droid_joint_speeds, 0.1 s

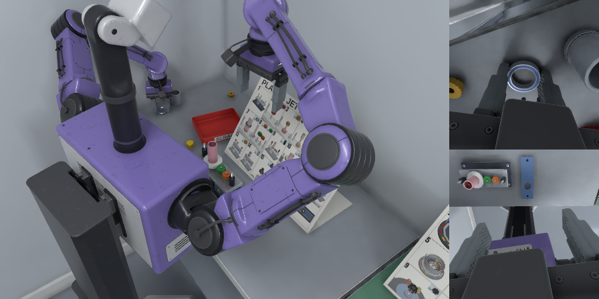R joints 152 37 75 103 9 -129 112, 341 -110 444, 0 0 -100, 0 -100 0, 94. L joints 138 56 3 97 -48 -56 76, 455 467 15, 0 0 -100, 78 -63 0, 40. Torso joints 823. Base. Camera -257 -594 1014, 51 51 -70, 71 -71 0

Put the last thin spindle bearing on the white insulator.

[0.00, 0.01, 0.00, 0.01, 0.00, 0.00, 0.00, 0.00, 0.28, -0.03, -0.11, 0.17, 0.03, -0.12, 0.12, 0.68, 0.002, 0.000, 0.000, 0.00]
